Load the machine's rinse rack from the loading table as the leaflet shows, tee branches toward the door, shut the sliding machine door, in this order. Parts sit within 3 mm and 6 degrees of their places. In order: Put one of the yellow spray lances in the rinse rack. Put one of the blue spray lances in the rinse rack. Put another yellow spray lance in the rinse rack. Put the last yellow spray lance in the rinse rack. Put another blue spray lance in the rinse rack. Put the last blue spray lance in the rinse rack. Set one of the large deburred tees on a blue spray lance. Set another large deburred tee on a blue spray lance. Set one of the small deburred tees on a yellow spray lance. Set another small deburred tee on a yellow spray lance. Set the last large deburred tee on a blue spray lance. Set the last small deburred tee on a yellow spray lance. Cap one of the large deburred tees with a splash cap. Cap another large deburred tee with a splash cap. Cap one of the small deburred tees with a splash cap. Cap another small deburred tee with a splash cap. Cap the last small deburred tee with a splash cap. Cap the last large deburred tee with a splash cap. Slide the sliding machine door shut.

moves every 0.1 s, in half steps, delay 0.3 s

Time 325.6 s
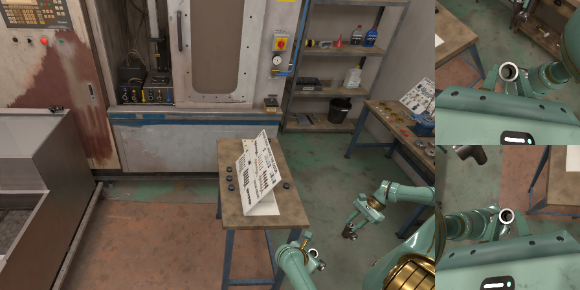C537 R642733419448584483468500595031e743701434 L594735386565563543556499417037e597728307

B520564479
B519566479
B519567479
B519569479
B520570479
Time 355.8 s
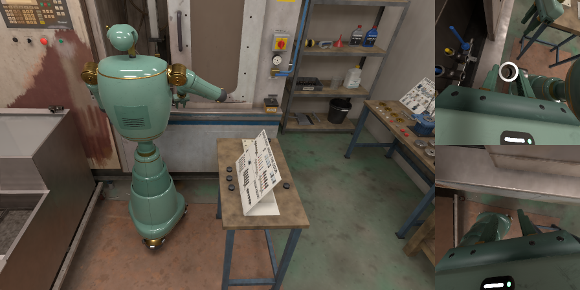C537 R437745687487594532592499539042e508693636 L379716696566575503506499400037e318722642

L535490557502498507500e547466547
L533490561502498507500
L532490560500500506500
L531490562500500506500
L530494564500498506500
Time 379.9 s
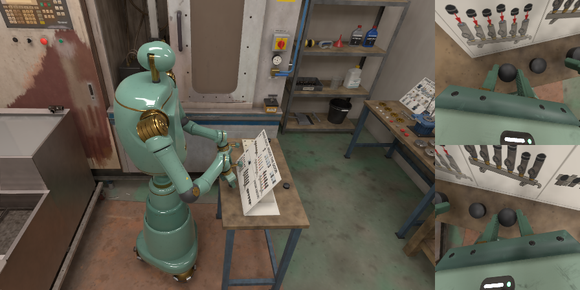C537 R527771516531594516547499412037e473715446 L525771554531594487462500407037e449726603

R498498499 L497498501
R496490501 L496488501
R492474499 L491472501
R488460498e507490486 L487458502
R483452494 L481450506499498502500
R479448486 L476448513
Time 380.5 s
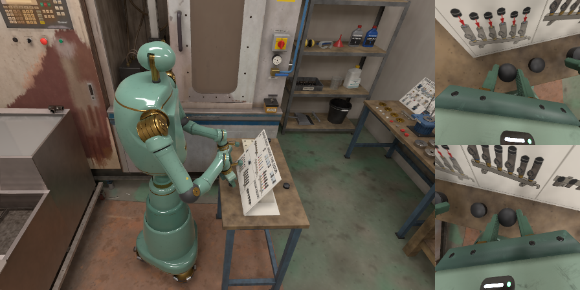C537 R527769516531594516547499412037e473714446 L524769554531594487462500407037e449726603

R476450479499502502500 L472452524502498501500
R472454471 L468458535502498501500e478502513
R470458466500504500500 L466462543500496500500
R467462461500504500500 L465464545
R466464458 L464462547501496503500
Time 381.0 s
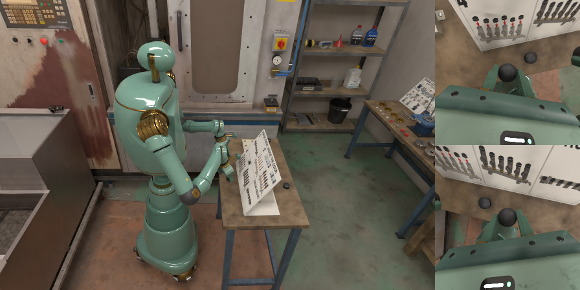C537 R523757514531594516547499412037e474711440 L520756556531594487463499407037e445727603

R466464458499504502500 L464462549
R469468461 L466468543502496501500
R472474466 L470474536
R479484476500502500500 L478484526
R488492485 L488492517501498503500
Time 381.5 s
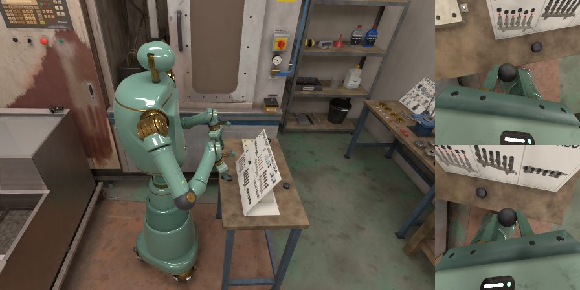C537 R514743503532594515544500410037e470706429 L510743569531594488466499406037e437728607

R496498492 L495500509
R499504497
hold
hold
hold
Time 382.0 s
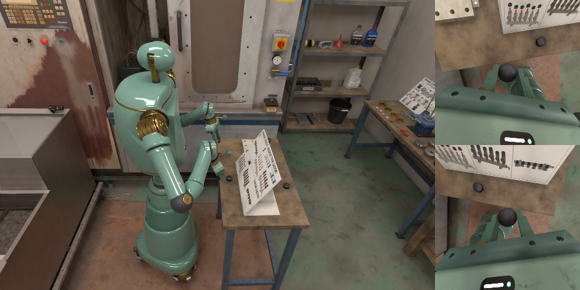C537 R510738497532594515543500410037e468702423 L505738575531594489468500405037e434728607

B499502505
B498504515
B497507526
B495511537
R499504502 B493514547
B492516556
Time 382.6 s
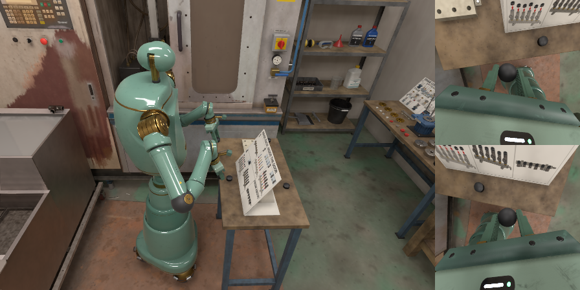C537 R510738498531594515544500410037e469702424 L504738576531595490469500405037e432728607

B490518563
B489520569
B489522574
B488523578
B488523580
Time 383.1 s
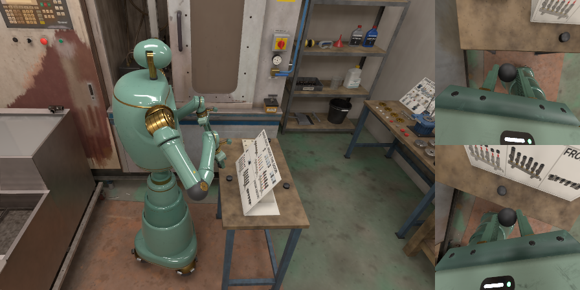C537 R510738523528594521560500420037e484702441 L489738598532595496488500401037e414728615

B488523580
L499504497 B488523579
B488522575
B489520571
B490518564
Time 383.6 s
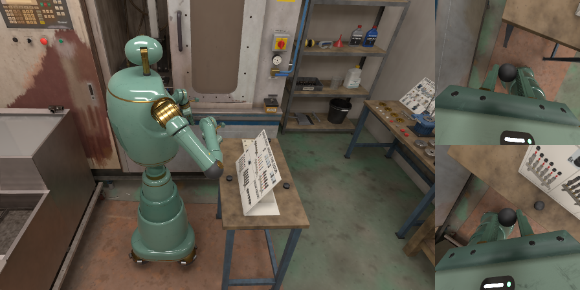C537 R501738559521594528580500440037e500702474 L460738625532594505516500401037e383728619

B491517557
B493515549
B495512539
B496508529
B497505518
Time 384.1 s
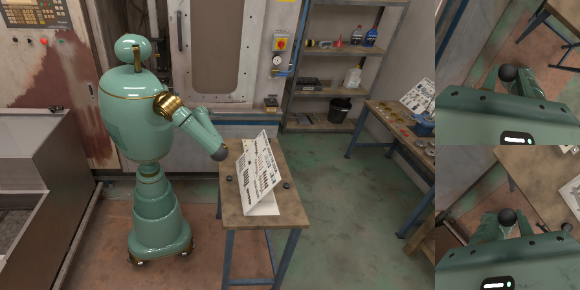C537 R486738587513594532593500463037e506702504 L429738641530594513541500409037e356728616

B499502508
B503502507
B508504516
B513507528
B517510539
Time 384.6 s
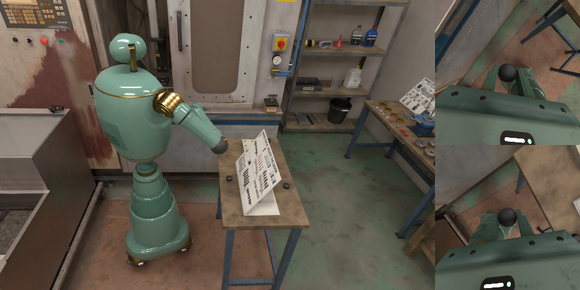C537 R478738596510594533596500472037e506702516 L416738645529594516549500413037e346728613

B521512549
B525514558
B529517565
B531519570
B532519573
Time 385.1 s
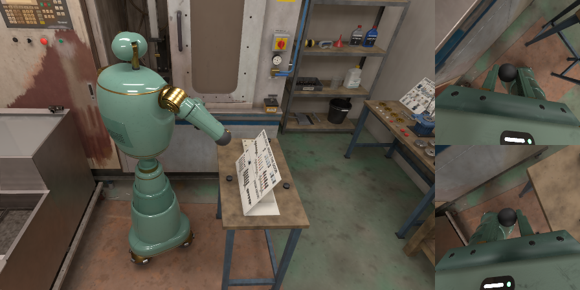C537 R475738611507594534598500481037e511702537 L409738653527594519557500418037e341728615

B532520576
B532520575
B531519572
B530518569
B527516562
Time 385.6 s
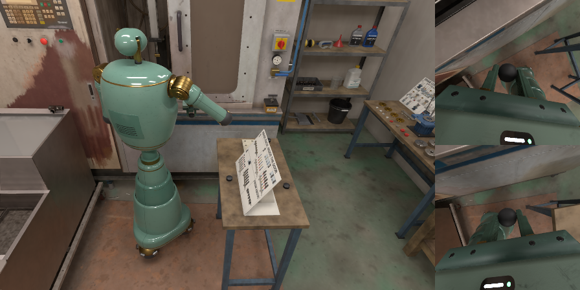C537 R458738652497594534600500509037e514702587 L383738674520595526578500437037e329728618

B524514555
B520511546
B515509535
B511506524
B506503513
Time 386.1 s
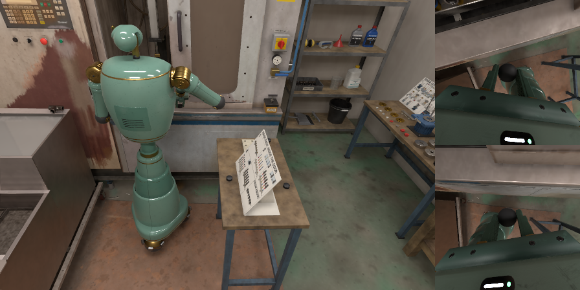C537 R434738682489594533594500533037e504702633 L356738685514595530591500458037e318728618

hold
hold
hold
hold
R497502501 L499504502
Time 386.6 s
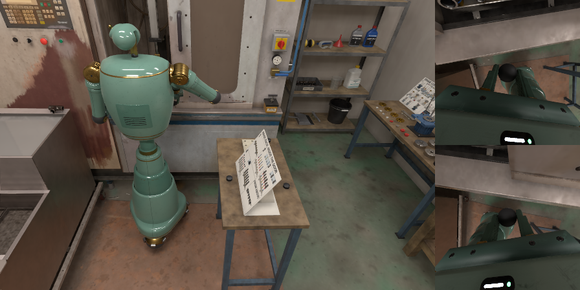C537 R425738690486594532591500540037e499702647 L347738687511595531594500466037e314728617

R493500502500502500500 L500502500
R485498505500504500500
R471494511500508500500
R459490515500512500500
R446484519500516500500
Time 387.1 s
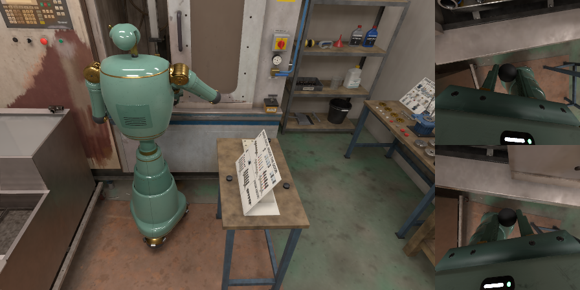C537 R425737690486594532592500540037e498702647 L347737687511594531594500466037e315728618

R438482518502518501500
R436480519502518501500
R438480520500518500500
R438482520500518500500
R437484522502518501500
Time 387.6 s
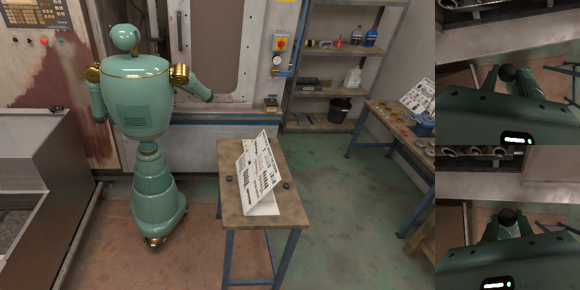C537 R413733694490594534596500528037e485706658 L347737687511594531594500466037e315728618

R437482522502518501500
R439482523500518500500e436460554
R442484526499516502500
R446490532501514503500
R456496540501510503500
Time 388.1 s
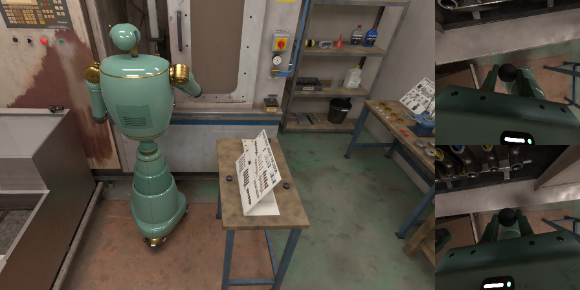C537 R396727700497593536599499512037e465702672 L347737687511594531594500466037e315728618

R465502551
R472508560
R474512567502500501500
R476512568
R476512568
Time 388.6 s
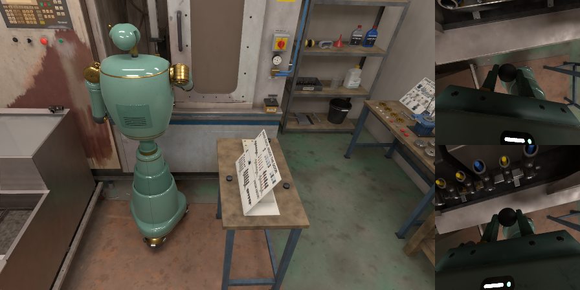C537 R383723710500593536600500500037e451696679 L347737687511594531594500465037e315728617

R476510566
R477512564
R481512559
R484512552
R488510538
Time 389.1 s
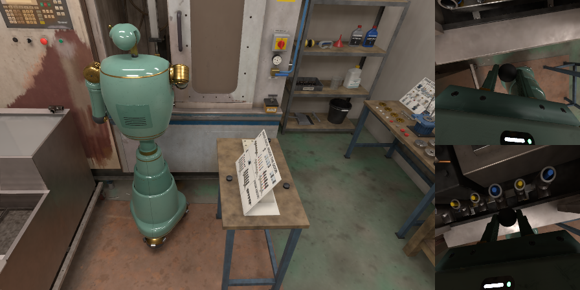C537 R376725728501594535600499500037e440692681 L347737687511594531594500466037e315728617

R491508524
hold
R501506503
hold
hold
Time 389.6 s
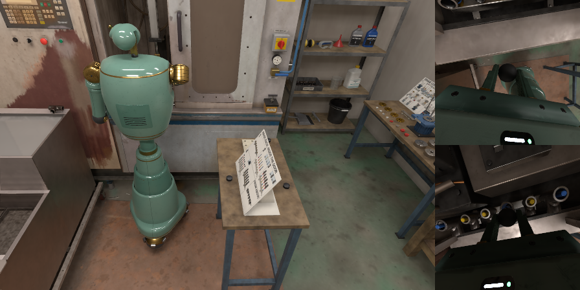C537 R371727740500593536600500500037e433687683 L347737687511594531594500465037e315728617

hold
hold
R498506499
hold
R498504499
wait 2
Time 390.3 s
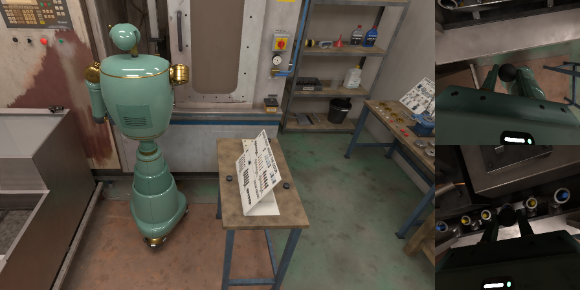C537 R371727740500593536600500500037e433687683 L347737687511594531594500465037e315728617

hold
R500506500
R499508502
R500512506498500499500
R499516508
R499518510
R500518511
R502514507
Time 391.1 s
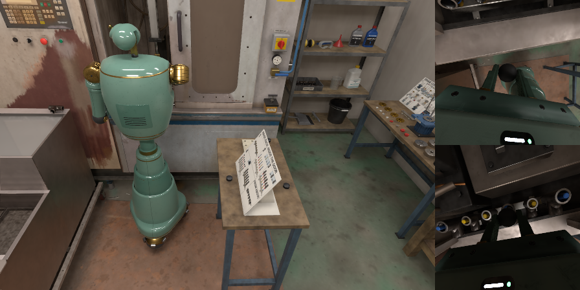C537 R371728741500593536600500500037e432687683 L347737687511594531594500465037e315728617

R501510503
R502508501
hold
hold
hold
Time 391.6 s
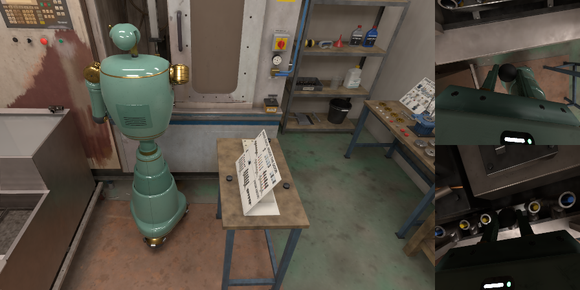C537 R371730743500594535600500500037e430686683 L347737687511594531594500465037e315728617

R500506500
R500508500
R501510498
R501510498
R501512498
R501512498
R499512497
